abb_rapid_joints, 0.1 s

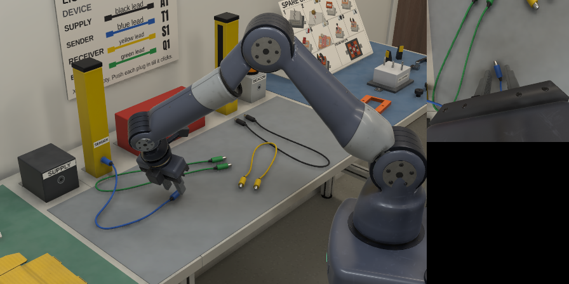R joints -6 53 71 -26 69 125, 563 -40 837, -13 -43 -89, -96 29 0, 31. Torso joints 455. Base. Camera 147 1142 1660, 23 -84 -49, -97 -25 -1
MoveAbsJ [-5.9,53.3,71.2,-26.4,68.7,125.1], vmax, fine, tool0;
g_MoveTo 30.7;
Set_torso [455.0];
Set_base [0.0,0.0,0.0];

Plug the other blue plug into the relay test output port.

MoveAbsJ [-5.8,54.2,71.3,-26.4,67.6,125.9], vmax, fine, tool0;
